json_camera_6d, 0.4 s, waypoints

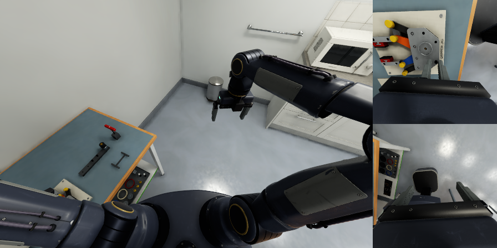R 173 -29 542, 0 63 78, 100 -6 5, 110. L -567 413 564, 0 63 78, 85 41 -33, 16. Base. Camera 774, 0 -63 -78
{"right": {"position": [0.173, -0.029, 0.542], "rotation": [-0.079, -0.776, 0.626, 0.997, -0.062, 0.049], "gripper": 0.110}, "left": {"position": [-0.567, 0.413, 0.564], "rotation": [0.525, -0.660, 0.538, 0.851, 0.409, -0.329], "gripper": 0.016}, "base": [0.000, 0.000, 0.000]}

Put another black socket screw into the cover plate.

{"right": {"position": [0.173, -0.029, 0.541], "rotation": [-0.079, -0.776, 0.626, 0.997, -0.061, 0.050], "gripper": 0.110}, "left": {"position": [-0.567, 0.345, 0.609], "rotation": [-0.206, -0.761, 0.615, 0.978, -0.161, 0.129], "gripper": 0.023}, "base": [0.000, 0.000, 0.001]}
